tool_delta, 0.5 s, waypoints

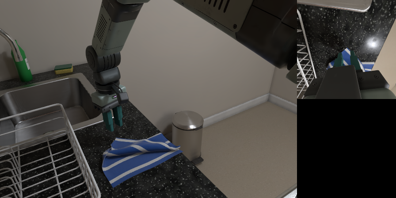R -131 412 586, 0 100 0, 70 0 72, 25. Camera 1383, -3 49 87, 100 5 0

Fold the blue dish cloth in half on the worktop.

R501503530500500505500
